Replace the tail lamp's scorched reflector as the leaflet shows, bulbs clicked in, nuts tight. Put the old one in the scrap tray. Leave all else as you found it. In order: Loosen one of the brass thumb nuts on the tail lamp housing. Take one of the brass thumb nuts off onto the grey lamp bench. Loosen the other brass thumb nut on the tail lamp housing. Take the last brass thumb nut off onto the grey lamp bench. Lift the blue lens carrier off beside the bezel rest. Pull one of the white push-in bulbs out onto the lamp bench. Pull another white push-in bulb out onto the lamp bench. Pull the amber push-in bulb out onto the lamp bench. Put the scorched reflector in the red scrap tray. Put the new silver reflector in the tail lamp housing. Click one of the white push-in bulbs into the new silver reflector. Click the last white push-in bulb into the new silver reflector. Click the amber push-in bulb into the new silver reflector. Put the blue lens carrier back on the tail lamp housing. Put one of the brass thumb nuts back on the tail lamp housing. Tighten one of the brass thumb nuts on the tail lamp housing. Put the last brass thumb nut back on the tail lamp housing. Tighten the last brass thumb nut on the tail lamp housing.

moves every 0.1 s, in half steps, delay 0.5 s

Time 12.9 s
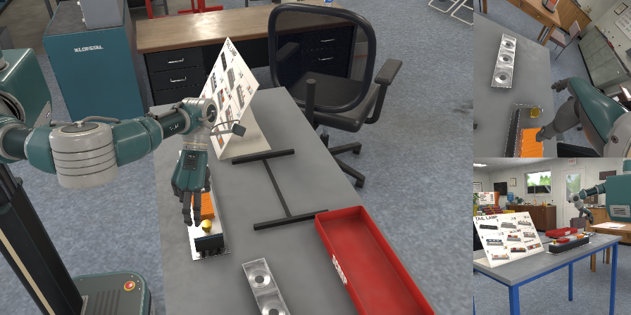C538 R468667418500600500478500402094t515491624i524598626m506602625r490540566l479539560e431593380

R501538504t500504500i500496500m500495500
R497526502t500503500m500496500
Rt500504500i500497500l500500499
Rt501514499i499492499m500493499r500500497l500500498
Rt501526495i499487498m500488497l501500497
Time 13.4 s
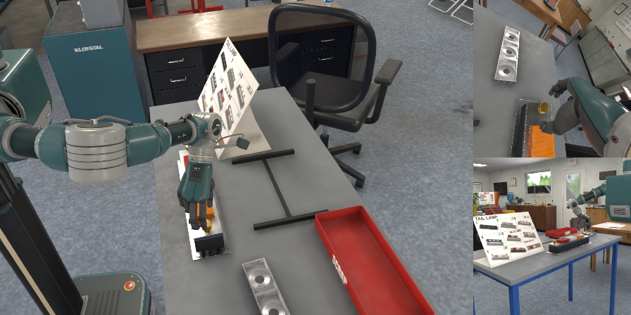C538 R470679420500600500478499402054t515512624i524580626m506583625r490540566l479539560e433598385

R497506500t503537490i498482496m500483495r500500497
Ri499485496m500486495r500500497l501501497
Rt502522491i498483495m500484495r500500497
Rr500500497l500500498
Rt502522491i498482495m500484495r500500497l500500498
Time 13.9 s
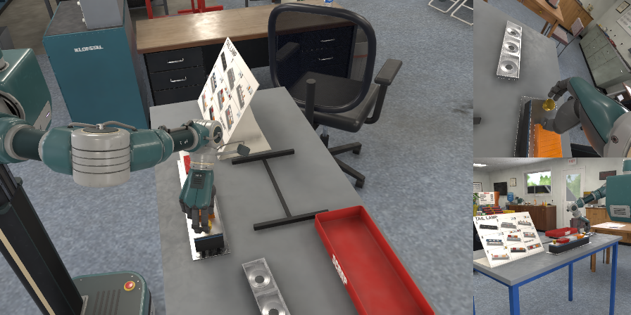C538 R470683421500600500478500402032t516525623i523572625m506572624r490540564l479539558e434600385

Rt502523491l500500498
Rt502523490r500501497l500501498
hold
hold
R500500503500452500500i497483495r499501499l500501499
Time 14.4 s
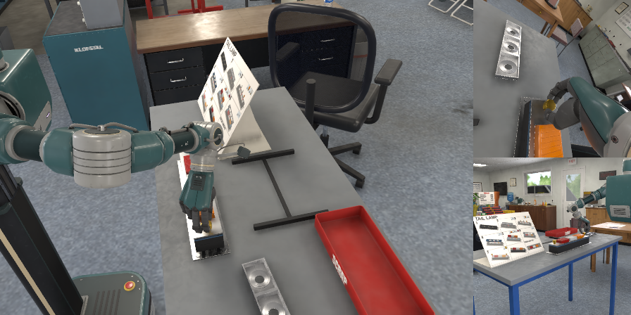C538 R470683420500600499478499402019t516534622i523568624m506568624r490540560l479539555e434600385

R500500503500406500500e481474467
R500500503500380500500
R501500502500378500500t503524490i498484495r500502499l500501499e458490427
R501500502500376500500
R501500502500376500500e430514397
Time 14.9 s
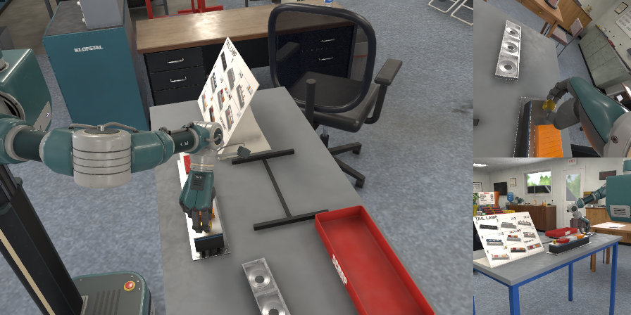C538 R470683420499600499487499401019t516534622i524568625m506568624r490541557l479541552e433600385

R501500502500378500500t505526489i498486496e416532395
R501500502502378499500
R501500502502380499500
R501500502500386497500e426494440
R500502503499404498500
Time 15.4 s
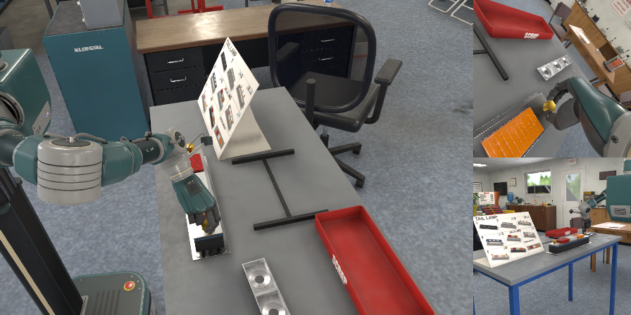C538 R469683420499600499585500447019t514532622i523565624m506567624r490543556l478542551e423597367

R500502503500422500500t504528488i499488496m500488495
R500502503500436500500e485476493
R498502504502440499500
R498502504502444499500
R498502504502448499500e501496502
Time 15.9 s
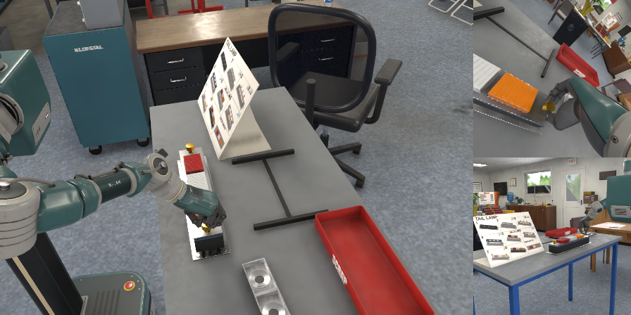C538 R469683419500600499596501529019t516531623i523565625m506565624r490543556l478542551e405599350

R499502506500450500500e497528492
R498502504500450500500
R498502504501450502500e495552489
R498502504500442500500e501558494
R497502502501424502500
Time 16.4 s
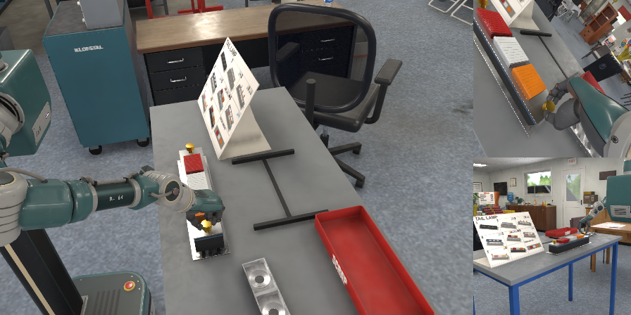C538 R469683419500600499570500571019t517531623i524565624m506565624r490543556l478542551e404593350

R495502503503406500500
R496502505503392500500
R495502503501382502500e575522565
R496502505501378502500
R498502504500376500500e577508585
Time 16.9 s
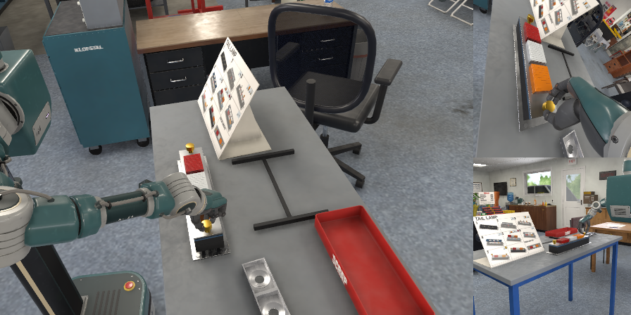C538 R470683418500600499529501596019t518531623i524565625m506565624r490543556l478542551e405605349

R495502503500376500500t500528488m499489496
R495502503498376501500e562500588
R495502503498378501500
R495500503498378501500e541492572
R495500503498376501500
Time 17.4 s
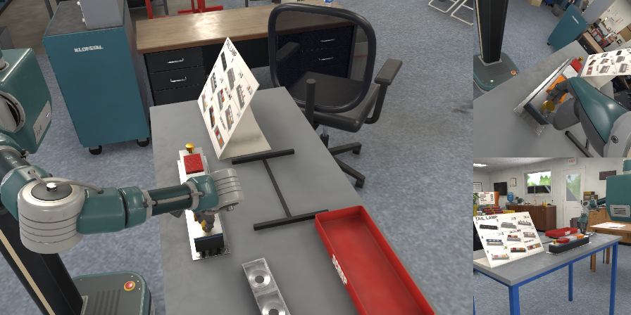C538 R470683419501600501437500577019t518531623i524565625m506565624r490543556l478542551e421610364

R495500503497384502500e522486546
R495500503497424502500
R495500503498466501500
R496502501
hold
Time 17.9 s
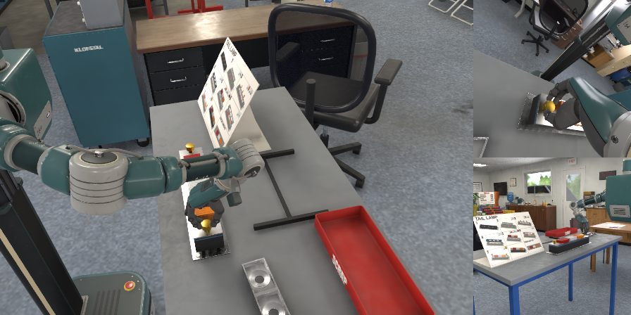C538 R470683419500600501404501473019t517531623i524565625m505565624r490543556l478542551e433608382

hold
R496500501t500515495i499494498m500494498
R496498501500508500500t500499500i500499500m500499500
R496500501500546500500i500501500m500501500
R496500501500590500500t500499500i500502500m500502500
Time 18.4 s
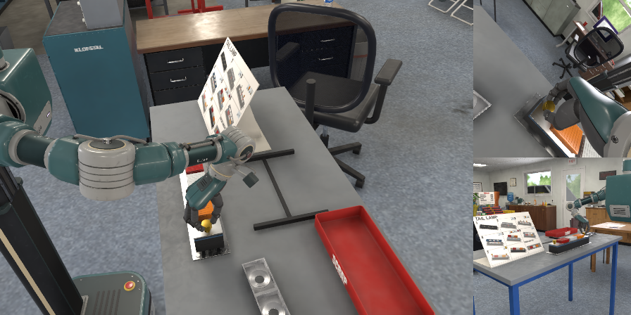C538 R470683419500600500413500451019t517531623i524565625m505565624r490543556l478542551e434607385

R496500501500616500500t500499500i500502500m500502500
R497500500500620500500t501499500i500503500m500503500e469506446
R496498498502622499500t500493500i500505500m500505500r500498504l501498502
R496496501502622499500t499492501m501504501r500499503l500499503e450498422
R494498499502622499500i499503501m501503501r500498507l501498506
R497498500502622499500t499497501m501502501l500499504e431492416
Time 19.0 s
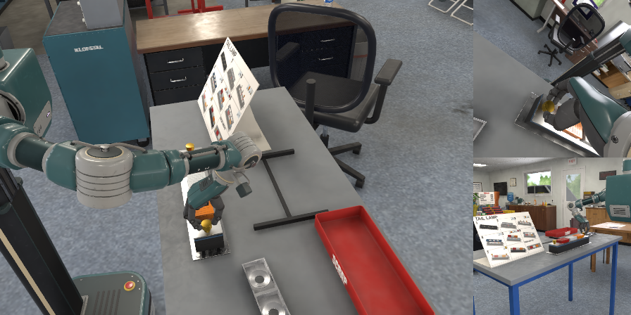C538 R470683419500600500400500510025t517527623i524568625m505568624r490543556l478542551e432610380

R498498501502622499500t499500500r500500504
R497496502502620499500t499501500r500500502l500500502
R495496503500610497500r500500502
R497496502500600497500
R498498504500588497500r500500502l500500501
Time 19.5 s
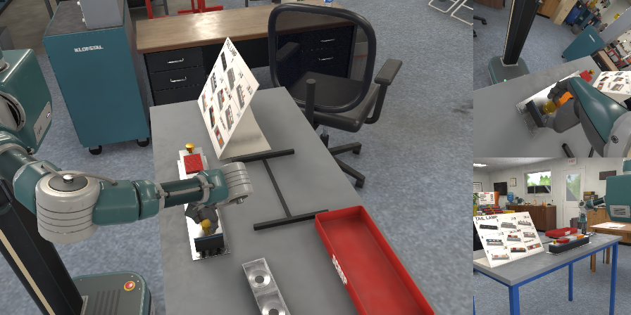C538 R470683418500600500459500591038t516519624i524573626m506573625r490541563l478540557e419610361

R498498504500574497500e480454489
R496498505500562497500
R498496504502556499500l501500501e489472495
R495500503500556500500e485510489
R496498501500562500500l501499501e484532487
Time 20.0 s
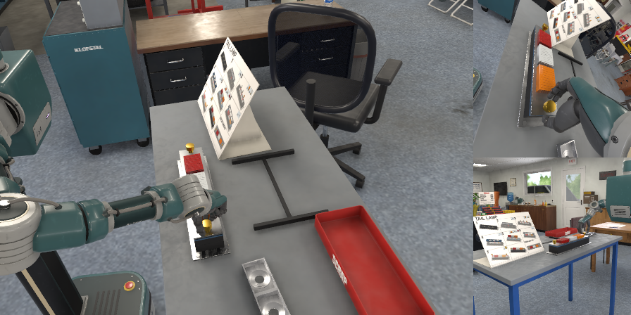C538 R469683418500600499537501593038t515520624i524573626m507573625r490541565l478540558e403606348

R497498502499566498500
R500500503499568498500
R501496504500574497500
R501498504500588497500
R500498503502602499500
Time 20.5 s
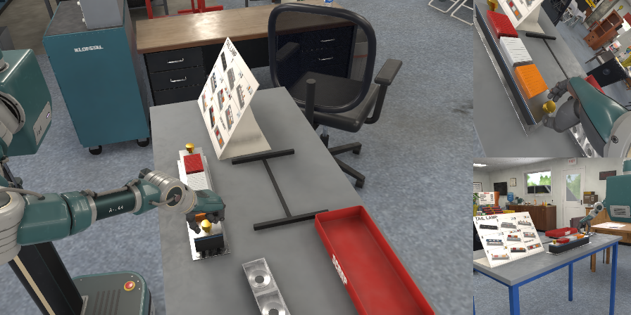C538 R469683419500600500578500563038t515520624i524573626m507573625r490541566l479539560e400602346

R501498504500612500500
R499498506500618500500e583518573
R499500506499622498500
R498500504498624501500e576520584
R497502502500622503500
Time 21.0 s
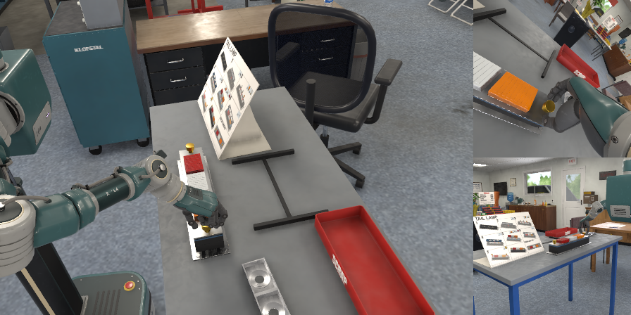C538 R469683419500600501599500488038t515520624i524573626m507573625r490541566l479539560e406608350

R497498502500622503500e554516577
R496500501500622503500e547490570
R497498502498610501500e540466564
R500498503498570501500
R500496503498530501500
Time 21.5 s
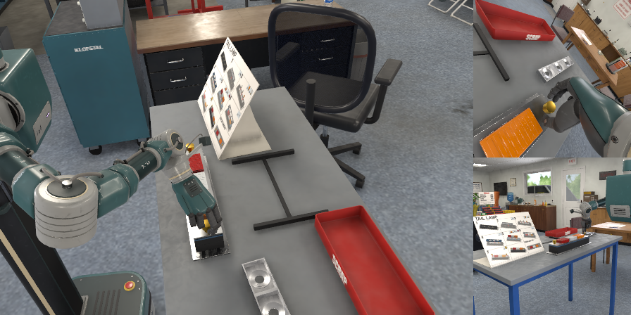C538 R470683419501600501549500413038t515520624i524573626m507573625r490541566l479539560e424613368

R496500501
Rt500503500i500496500m500497500e500494500
Rt500508500i500494500m500491500
Rt500510500i500494500m500490500
Rt500504500i500494500m500495500
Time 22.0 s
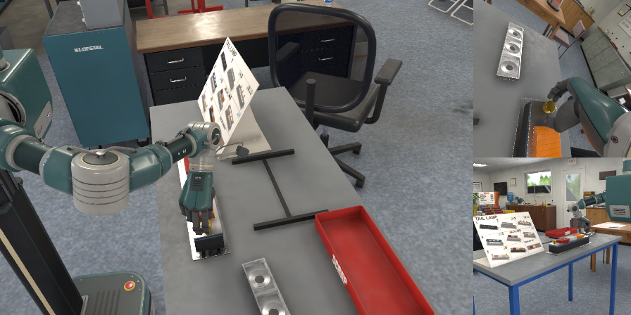C538 R470683419500600499479499402038t515520624i524573626m507573625r490541566l479539560e432610380

Rt500503501i500495500m500499500
Rt500506498i500495498m500495498r500500499l500500499
Rt502519494i499491497m499489496r500500497l500500498
Rt502524491i498488496m499487495l501500497
Rr500500497
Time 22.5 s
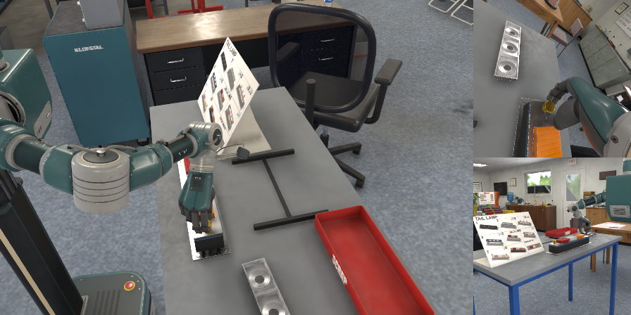C538 R469683419500600499478499402023t515527625i524566626m507566626r490541566l479539560e432610381

Rt502523492i498487496m500487495r500500497l501501497
R500498503500490500500r500500497e500488500
R500498503500450500500r500500497l500500498
R498498501500406500500r500500497l500500498
R497498502500382500500t503525491m499486494l500500498e470460450
R497498502500378500500t504528489i498486495m499484493r500501497l500501498
